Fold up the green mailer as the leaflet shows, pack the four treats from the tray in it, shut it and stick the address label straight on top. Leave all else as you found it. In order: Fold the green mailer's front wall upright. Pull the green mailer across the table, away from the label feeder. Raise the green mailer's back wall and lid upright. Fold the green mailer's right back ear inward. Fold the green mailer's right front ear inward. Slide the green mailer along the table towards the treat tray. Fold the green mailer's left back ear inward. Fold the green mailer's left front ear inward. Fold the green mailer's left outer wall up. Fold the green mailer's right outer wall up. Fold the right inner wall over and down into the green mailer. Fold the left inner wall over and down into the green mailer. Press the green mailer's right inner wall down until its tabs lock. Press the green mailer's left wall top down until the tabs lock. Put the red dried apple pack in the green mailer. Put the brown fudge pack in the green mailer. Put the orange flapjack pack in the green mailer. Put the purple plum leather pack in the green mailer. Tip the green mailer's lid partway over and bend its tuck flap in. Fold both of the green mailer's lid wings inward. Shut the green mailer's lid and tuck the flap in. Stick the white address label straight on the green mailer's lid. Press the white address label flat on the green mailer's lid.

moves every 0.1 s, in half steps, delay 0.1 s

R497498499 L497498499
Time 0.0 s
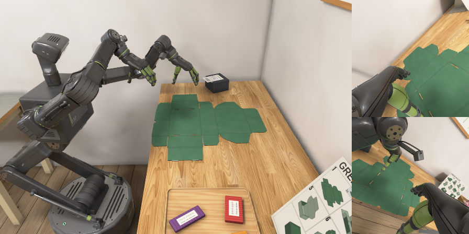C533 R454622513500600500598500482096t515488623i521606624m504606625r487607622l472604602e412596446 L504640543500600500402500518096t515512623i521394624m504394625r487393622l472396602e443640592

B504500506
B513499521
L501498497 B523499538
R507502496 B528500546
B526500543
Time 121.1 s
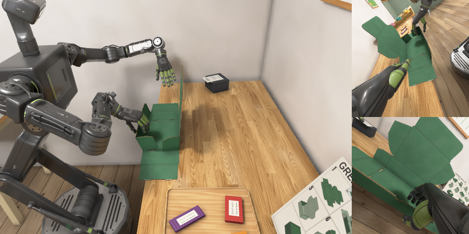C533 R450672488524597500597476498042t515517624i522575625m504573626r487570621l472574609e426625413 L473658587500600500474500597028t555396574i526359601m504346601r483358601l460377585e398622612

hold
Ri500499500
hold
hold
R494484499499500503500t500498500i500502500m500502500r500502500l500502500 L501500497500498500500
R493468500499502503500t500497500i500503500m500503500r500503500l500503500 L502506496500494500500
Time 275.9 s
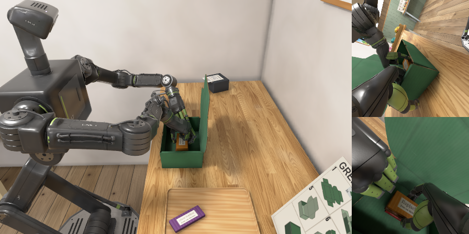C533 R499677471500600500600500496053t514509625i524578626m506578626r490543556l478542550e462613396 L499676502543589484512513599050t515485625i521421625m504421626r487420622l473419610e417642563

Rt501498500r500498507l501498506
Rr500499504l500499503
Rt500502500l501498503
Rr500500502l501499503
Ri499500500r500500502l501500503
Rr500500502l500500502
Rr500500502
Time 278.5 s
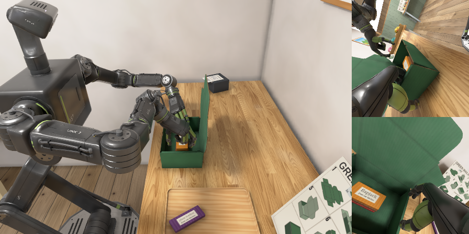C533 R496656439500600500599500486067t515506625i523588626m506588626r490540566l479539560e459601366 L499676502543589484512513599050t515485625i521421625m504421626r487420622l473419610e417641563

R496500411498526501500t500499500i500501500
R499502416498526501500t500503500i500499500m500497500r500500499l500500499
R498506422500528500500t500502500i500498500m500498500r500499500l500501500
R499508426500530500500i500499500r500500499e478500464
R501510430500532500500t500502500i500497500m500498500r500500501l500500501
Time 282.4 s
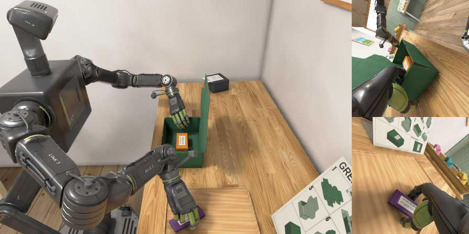C533 R498683378500600500550500414051t515513625i523579626m506579625r490541566l479539559e442613340 L499676502543589484512513599050t515485625i521421625m504421626r487420622l473419610e417642563

Rt500504500i500494500m500495500
Rt500505500m500495500
Ri500494500m500495500
R497498499t500501500i500494500m500499500
R497482499i500498499
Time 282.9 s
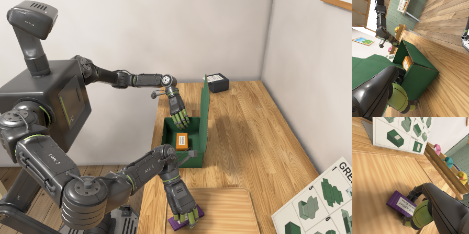C533 R498683378500600500550500414043t515515625i524573626m506573626r490541566l479539559e442613340 L499676502543589484512513599050t515485625i521421625m504421626r487420622l473419610e417642563

R498462501t500507499i500497499m500497499e501478497
R500444507500488500500t501513498i500496499m500495498r500500497l500500498
R498436518500476500500t501515497i499494499m500494498
R497436531500470500500t501514498i499493499m500494498r500500497l501500497
R496438544500470500500i499492498m500492498r500500497
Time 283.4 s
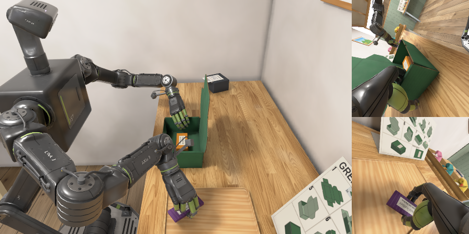C533 R498671381500600500560500420040t515517624i524573626m506572625r490541563l479539557e442608339 L499676502543589484512513599050t515485625i521421625m504421626r487420622l473419610e417641563

R497448553500468500500l501500498
R497456557500468500500r500500497l500500498e514476514
R496466558500468500500
R495472561502468499500i499494499m500494498r500501497l500500498
R494476567500468500500
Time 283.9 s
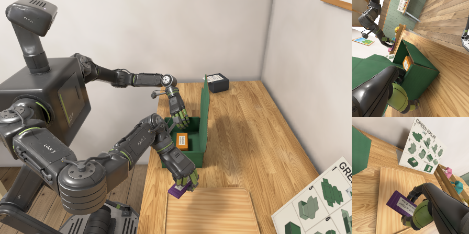C533 R498660395500600499581500441040t515516625i524572625m506571625r490541560l479539554e444601341 L499676502543589484512513599050t515485625i521421625m504421626r487420622l473419610e416640563

R493476572500468500500r500501497l500501498e524486529
R494480577500468500500 Le503506501
R493486579502470499500
R495492578503472501500t501514498i500493499r499501499l500501499e528494542
R498494576501474502500
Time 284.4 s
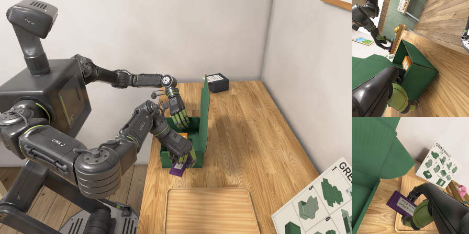C533 R496655416500600499594500466040t515516625i523572625m507571625r490542557l479540552e451600349 L499676502543589484512513599050t515485625i521421625m504421626r487420622l473419610e417641563

R500498575500478500500
R499498578502480499500
R499498578502482499500
R499498580500482500500e524498561
R500498579500482500500 Le503502501
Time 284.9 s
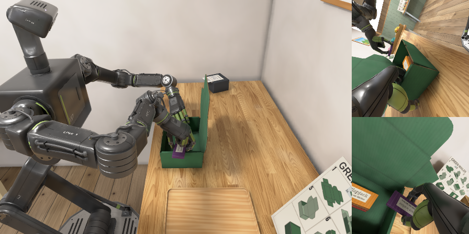C533 R496655437500600499599500485040t515516625i524572625m507571625r489542556l478541551e458600363 L499676502543589484512513599050t515485625i521421625m504421626r487420622l473419610e416641563

R502498578502482499500e520498562
R500508579500488500500
R505504583
R506524580
R509536574
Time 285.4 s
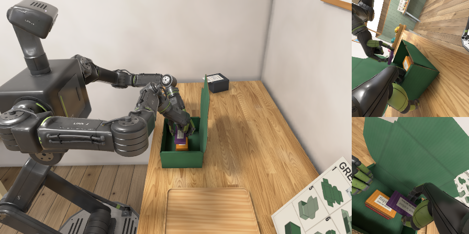C533 R497657459500600499600500496040t515516625i524572625m507571625r489542556l478541551e463600382 L499676502543589484512513599050t515485625i521421625m504421626r487420622l473419610e417641563

R506546556e501526559
R502552535502500499500
R497548517
R494538506
R496526501
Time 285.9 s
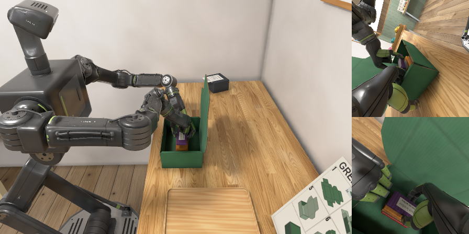C533 R498670471500600499600500496040t515516625i524572625m507571625r489542556l478541551e463608396 L499676502543589484512513599050t515485625i521421625m504421626r487420622l473419610e417642563

R497514499
R498508497
R498504497
hold
R499500498
hold
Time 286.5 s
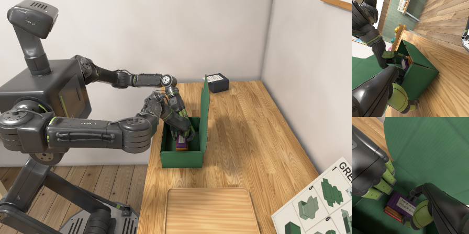C533 R498673471500600499600500496040t515516625i524571625m507571625r489542556l478541551e463611396 L499676502543589484512513599050t515485625i521421625m504421626r487420622l473419610e417642563

Rt502514498m499494499r500501499l500501499
Rt502511498i499495499m499496499
Rt501504500i500498500m500498500r500500499l501500500
Rt500499500i500501500m501501500r500499501l500499501
Rt500497500i500503500m501503500
Rt500495500i500505500m500506500
Rt500494500i500510500m500511500r500499504l501498502
Rt500497500i500508500m499508500l501499505
Rt500501500l501499505
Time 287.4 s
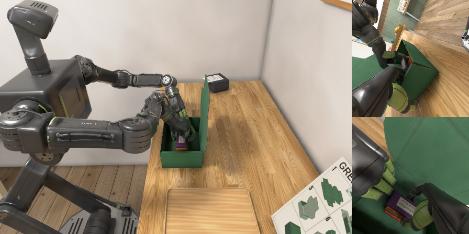C533 R498674471500600499600500496051t515511625i524577626m507577625r490542557l478540552e463611396 L499676502543589484512513599050t515485625i521421625m504421626r487420622l473419610e417642563

Ri500501500r500499505
Rr500499505
Rl500500502
hold
Rr500500501l500500502
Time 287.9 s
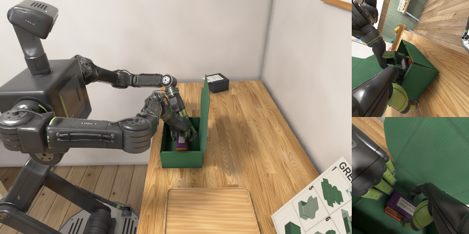C533 R498674471500600499600500496055t516512625i524582626m506582625r490540565l478539558e463611396 L499676502543589484512513599050t515485625i521421625m504421626r487420622l473419610e417642563

hold
hold
R498498497
hold
R498498497
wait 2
R496480498 L496476498
R498458497e503474498 L493452497l500499500
R498436494 L487434499
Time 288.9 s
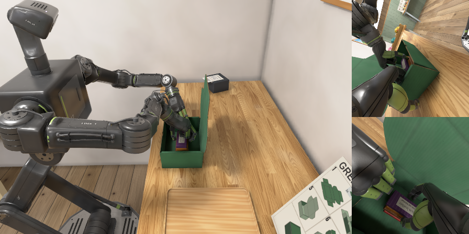C533 R498673471500600499600500496055t516512625i524582626m506582625r490540566l478539559e463610396 L499675502543589483512513599050t515485625i521421625m504421626r487420622l473419610e417641564

R495424489 L484428498t500501500i500499500m500499500r500499500l500498500
R493416478 L482432502
R491418465e499452467 L482444502500496500500t500503500i500497500m500498500r500497500l499498500
R490420456499500496500 L485460503500486500500r500498500e485476517
R491424451499500491500e496454455 L488474503500478500500t500503500i500497500m500497500r500497500l500498500
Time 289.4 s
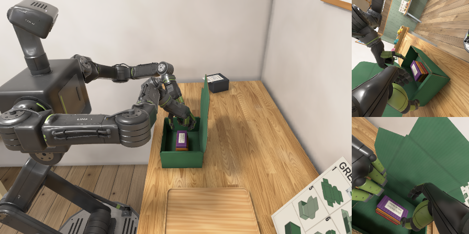C533 R497653466500600500600500496055t516512625i524582626m506582625r490540566l478539559e464599390 L495658503543589484510513599052t515486625i521420625m504420626r487419622l473416610e416634568

R488432446499500491500 L488486503500474500500e479490519
R491426443501500490500e488458446 L493478507499472498500t500503500i500497500m500497500r500497500l500497500
R489436437499500491500 L491488504498472501500
R492428438499500491500 L493482504500472500500t500503500i500497500m500497500r500497500l500498500
R493430442499500491500 L492488503500474500500l500499500
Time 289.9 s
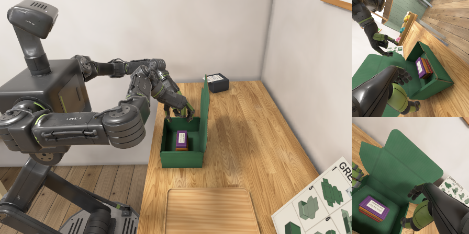C533 R496634452509600499599491496055t516512625i524582626m506582625r490540566l478539559e461589376 L493653505545589494487513598060t515490625i521416625m504416626r487415622l472412610e411629572

R496428447499500491500 L494486502500474500500t500503500i500497500m500497500r500497500l500498499
R499424452500500493500e478462460 L494484502502476499500i500498500
R503426457499500496500 L494486499502478499500t500502500m500498500
R504438466499500496500 L494488499500484500500i500499500
R503458476 L497492499500488500500
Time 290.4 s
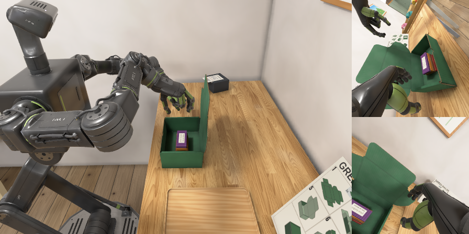C533 R496615439516599499599484496055t516512625i524582626m506582625r490540566l478539559e455579363 L492650506546589505465513593066t515494625i521413625m504413626r487412622l473413610e408626574

R501478487 Ll499496499
R499490496
hold
hold
hold
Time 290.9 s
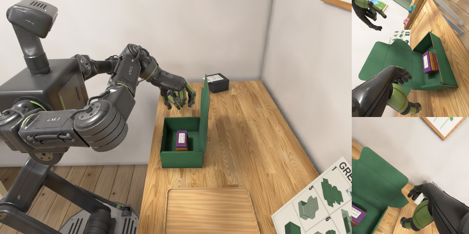C533 R496609436517599499598483496055t516512625i524582626m506582625r490540566l478539559e454577361 L492649506545589508460513591067t515494625i521412625m504412626r487412622l472410609e408626574

hold
L497498495
hold
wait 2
B498503500
B492511500
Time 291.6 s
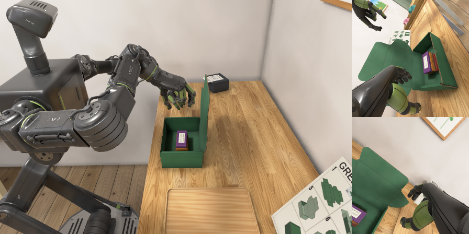C533 R496609436517599499598483496055t516512625i524582626m506582625r490540566l478539559e454577361 L492649506545589508460513591067t515494625i521412625m504412626r487412622l472410609e408626574

B483522500
B474533500
R491494511 B467542500
B464547500
B463548500
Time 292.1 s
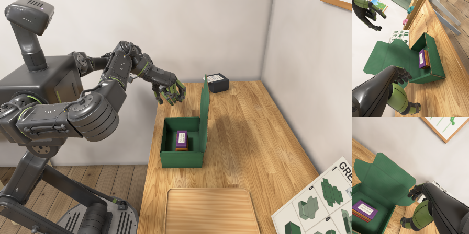C533 R487609449517599499598483496055t516512625i524582626m506582625r490540566l478539559e444577375 L482649519545589508460512591067t515494625i521412625m504412626r487412622l472410609e398625588

B465545500
B469540500
B476532500
B484521500
B493509500
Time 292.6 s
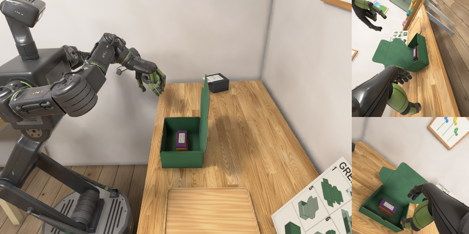C533 R470609473517598499598483496055t516512625i524582626m506582625r490540566l478539559e427578397 L465649543545589507460513591067t515494625i521412625m504412626r487412622l472410609e382626611

hold
hold
hold
hold
hold
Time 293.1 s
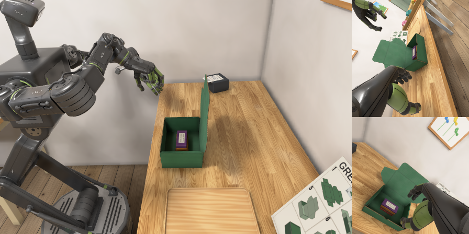C533 R469610473517599499598483496055t516512625i524582626m506582625r490540566l478539559e426578400 L464649544545589508460512591067t515494625i521412625m504412626r487412622l472410609e381626613

hold
hold
hold
hold
hold
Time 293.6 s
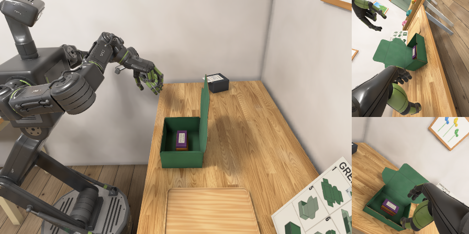C533 R468610475517599499598483496055t516512625i524582626m506582625r490540566l478539559e426578400 L464649545545589508460513591067t515494625i521412625m504412626r487412622l472410609e380626613

Rt513507501i500509499m500503501r500500501
Rt540527494i501527495m500516501r500499513l501499503
Rt553551479i502546485m500546495r497522546l497506528
Rt540567461i502546477m499562481r492572550l489538545
Rt503569454i501531480m498552476r493603517l477572529
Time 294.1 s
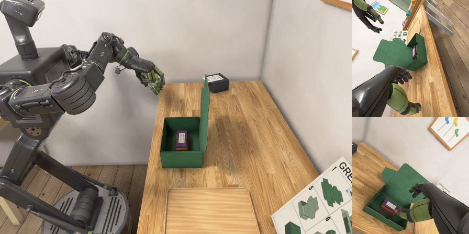C533 R468610475517599499598483496055t553534620i525608621m506601627r490539583l482539566e426578400 L464649545545589508460513591067t515494625i521412625m504412626r487412622l472410609e380626613

Rt485548465r495585487l482572503
Rt485523483i500508492m499509491l495546485
Ri501505495r500511489
Rt497502499l501508492
Rr500500499l501506494 Lt513493501i500492499m500497500r500499500
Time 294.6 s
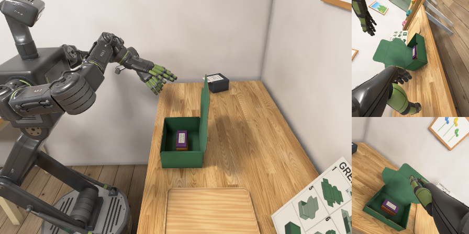C533 R469610475517599499598483496029t558603574i526642598m504653603r482644599l459617591e426578400 L464649545545589508460513591067t515494625i521412625m504412626r487412622l472410609e380626613

Rt498501500r500499500 Lt542471495i502476494m500483501r500491499l499498499
Rt499500501r500499500 Lt555446479i504458483m500461495r499477497l496489495
Rr500504495 Lt541428461i504459479m500450486r497458487l491477486
Lt499426453m500454476r496456479l489470479
Lt484450467i502488491r496468480l491476480
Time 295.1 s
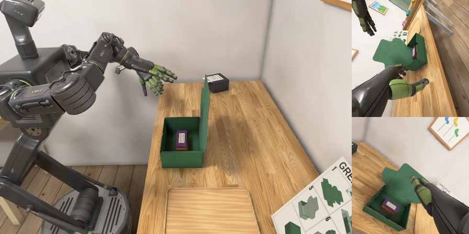C533 R469610475517599499598483496029t555604574i527643597m504653602r483640604l460622585e426578400 L464649545545589508460513591057t572446607i525372611m504375622r486388619l469402606e380626613

Lt484475482i501493493
Rr500499500 Lt495494495m501496496r499495494
R499498498r500503496 Lt497499501r500498497l499496495
R511498498 Lt498500501i500498497l499497497
R527498497501500497500r499505494 Lr500499499
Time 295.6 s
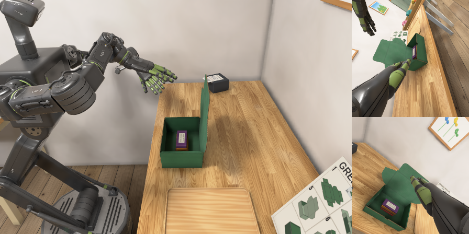C533 R469610475517599499598483496029t555604574i527643597m504653602r483640603l460622585e426578400 L464649545545589508460513591029t557397574i526358599m505347602r482356598l461380589e380626613

R543498495 Ll499498497
R556498494501500497500 Ll500498497
R563498494499500496500r500499500 Ll500499499
R560500493499500496500
R562500495501500494500r500503496 Ll500501501
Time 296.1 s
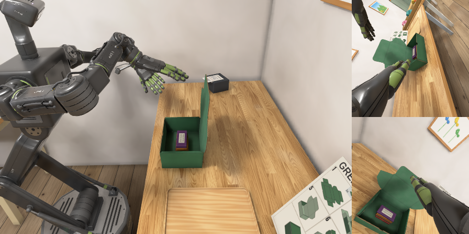C533 R481609474519598499598481496029t555604574i527643597m504653602r483642601l460622585e427580402 L464649545545589508460513591030t555396575i526357597m505347602r482355597l460376584e380626613

R566500494501500494500e508504516 Ll500500499
R570504494501500494500 Ll500500499
R570508494501500494500 Ll499500500
R557518495 Ll500500501
R540520495499500496500
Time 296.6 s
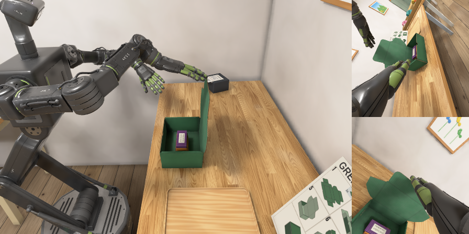C533 R500611473522598499597478496029t555604574i527643597m504653602r483642602l460622585e430582407 L464649545545589508460513591030t555396575i526357597m505347602r482355597l460377584e380625613

R518524498
R503526498
R498516497
R498506497
hold
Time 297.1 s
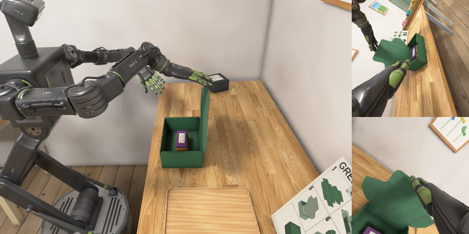C533 R506617473524597499597476496029t555604574i527643597m504653602r483642601l460622585e431586408 L464649545545589508460513591030t555396575i526357597m505347602r482355597l460377585e380625613

hold
R492502498r499503496
R484506498502500499500r499503495
R474506498r499503495
R467504498r500503495e495494489
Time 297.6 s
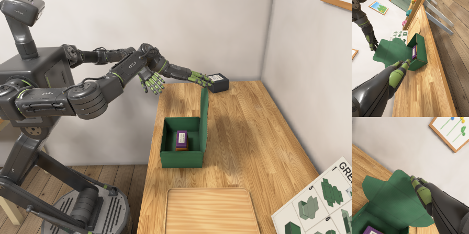C533 R505618473525597499597475496029t555604574i527643597m504653602r483643600l460622585e431587407 L464649545545589508460513591030t555396575i526357597m505347602r482355597l460377585e380625613

R464502500r500498500
R464504500500500500500r500501496
R466504499
R466506499500500500500i499500500r499502496
R467506501501500497500r500501501
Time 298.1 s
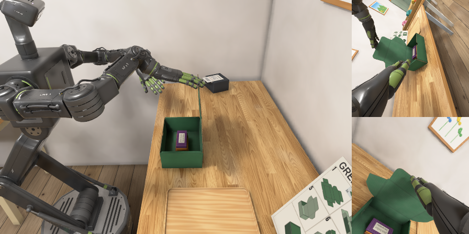C533 R496619473526597499597474496029t555604574i527644596m504653602r483645596l460622585e429586403 L464649545545589508460513591030t555396575i526357597m505347602r482355597l460377585e380626613

R467508501499500496500r500501501
R468512500499500496500i500498502r500499503
R468514500499500496500
R470518498499500496500i500498503
R473524499499500496500
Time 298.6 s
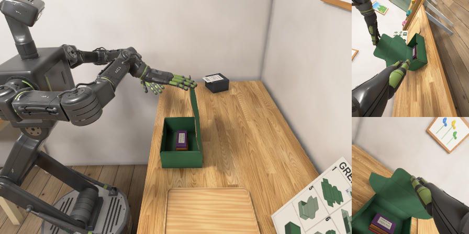C533 R488622474531595499595469496030t555604574i527644595m504654602r482646596l460622585e428588401 L464649545545589508460513591030t555396575i526357597m505347602r482355597l460377585e380626613

R480522499499500496500i500497504e499506496
R486520497r500498502
R493516497499500503500
Ri500496505r500497503
Ri500495505m500498502
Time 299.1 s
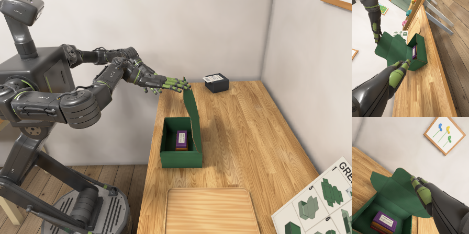C533 R484625474536593499593463496031t555604574i527646594m504654601r482646596l460622585e428589399 L463649545545589508460513591030t555396575i526357597m505347602r482355597l460377585e380625613

Ri500495506r500497504
Ri500495506
L501496494495498503500
Rr500497504 L502494492488496508500
L504492488481494515500
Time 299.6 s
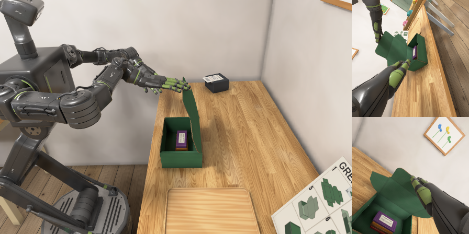C533 R484625474537593499593463496030t555604574i527645596m504653602r482646597l460622585e428589399 L464649544544590506459514590030t555396575i526357597m505347602r482355597l460377585e381626613

Ri500494506r500497503 L505492482478492517500
Rr501496504 L507492481476492518500
L505492479476492518500
Rm500501500 L504490481476492518500
L504490481475492519500
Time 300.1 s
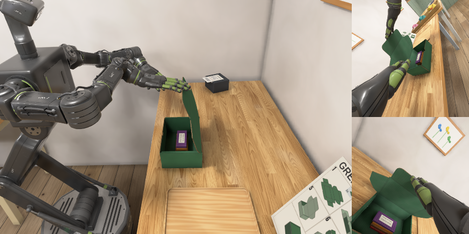C533 R484625474537593499593463496029t555604574i527643597m504653603r483644598l460622585e428589399 L465648539529595489450525583030t555396575i526357597m505347602r482355597l460377585e384629610

Ri499495505 L505492479476492518500
Rm500499500r500498502 L505492479476490518500
R501510497m500498501 L504492478476490518500
Ri499495505m500499501 L504492478473492518500
Rm500498501 L505494475473492518500
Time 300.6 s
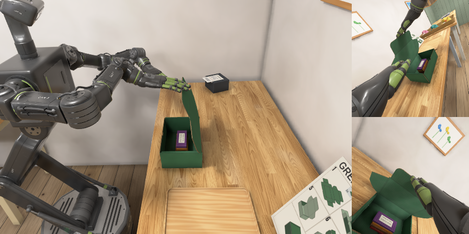C533 R484624474537593499593463496028t555604574i526641599m504654601r483643599l460622585e428589399 L466646534514594468438533571030t555396575i526357597m505347602r482355597l460377585e387633607

Rm500499500 L506494477476492518500
Ri500497503m500498501 L507492474476492518500
Ri500498503m501500499 L507492474476490518500
Rm501499500 L505492475476490518500
Ri500498502m501500498 L505492475476492518500
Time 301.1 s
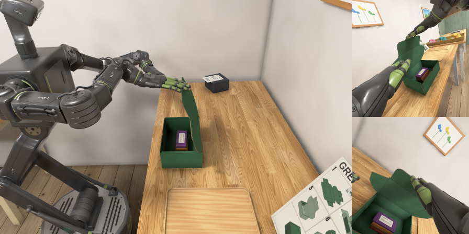C533 R484624474537593499593463496028t555604574i526641599m504654602r483643599l460622585e428589399 L467644527502585448427537557030t555396575i526357597m505347602r482355597l460377585e389638604

Ri500500501m500499499r499500500 L505492472476492518500
Rm500501497 L505494472476492518500
Ri500500501m500500497r500501500 L504494471475492519500
Ri500497504m501502495r500501500 L504492471473490518500
Ri500495505m501503494r500501500 L504492471475490517500
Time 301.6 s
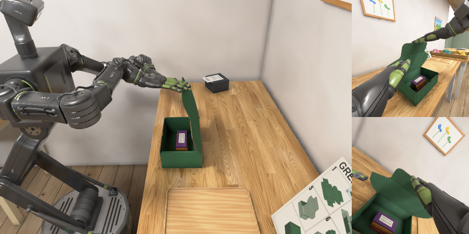C533 R484625474537593499593463496030t555604574i527645596m504654601r482645597l460622585e428589399 L468642519493570429417535543030t555396575i526357597m505347602r482355597l460377585e391643599

Ri500495505m500501500r501500500 L503494469476492518500
Ri500496504r500499501 L503492469476492518500
Ri500499501m499497505 L505492468476492518500
L502490467476492518500
Rr500498502 L502490463476492518500
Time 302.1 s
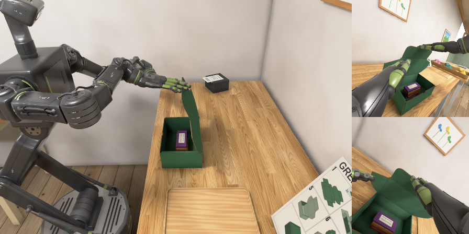C533 R484625474537593498593463496030t555604574i527643597m504655601r482647595l460623585e428589399 L470639511489551415408528529030t555396575i526357597m505347602r482355597l460377585e391648595

Rm500499501 L500488461476490518500
Rl499500501 L500488461476490518500
Rr500497502 L502488460473492518500
Rr500497502 L502488460473492518500
Rr500498501l500498502 L504490459476492518500
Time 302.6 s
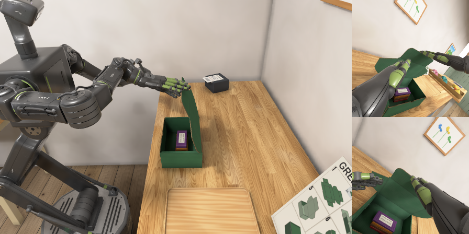C533 R484625474537593498593463496029t555604574i527643597m504653602r482647596l460623586e428589400 L471636500489527404403517516030t555396575i526357597m505347602r482355597l460377585e392654588

Rr500496502l500497503 L504492459476492518500
Rr500498500 L507494459476490518500
Rl500501499 L509496460476490518500
Rr500500498l500501499 L517496460481494515500
Ri500497504r500500501l500501499 L526498463487496509500
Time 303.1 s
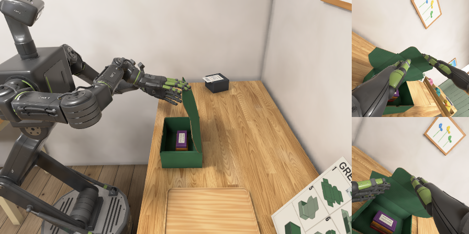C533 R484625474536593498593464496030t555604574i527645595m504654601r482644596l460622587e428589400 L473634490494504400400502506030t555396575i526357597m505347602r482355597l460377585e392660580

Ri500496505r500501501l500501498 L530498470
Rl500500499 L530500480
Ri500495506r500501500l500501498 L518498491
Ri500495506r500498503l500502498
Ri500494507
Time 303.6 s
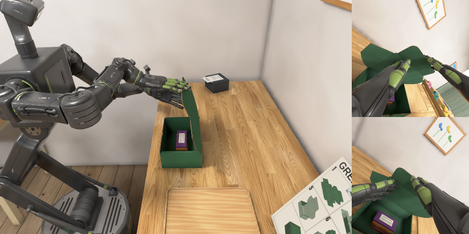C533 R484625474536593498593464496030t555604574i527645595m504654601r482647595l460622586e428589400 L480634484495500400400500505030t555396575i526357597m505347602r482355597l460377585e398661572

R499506498501500504500m500499502l500502498
Ri499494507r500498503
Rl500502497
Ri499494506m500496504 L500500500
Rm500495505r500497503l500503497 L501500502
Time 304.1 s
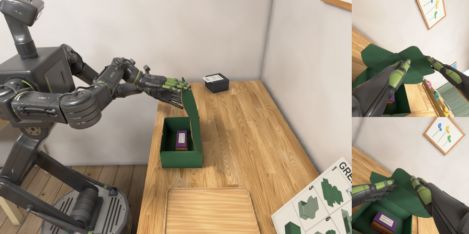C533 R484625474536593499593463496030t555604574i527643597m504654601r482647595l460622585e428589400 L480633484495500400400500505030t555396575i526357597m505347602r482355597l460377585e397661572

Rm500497503r500496504l500501499
Ri499496504m500501499
Rm500502497r500497502l499500500 L499498498
Rl500499502 Lm499500500
R498508497m500501498l500498502 L500498500
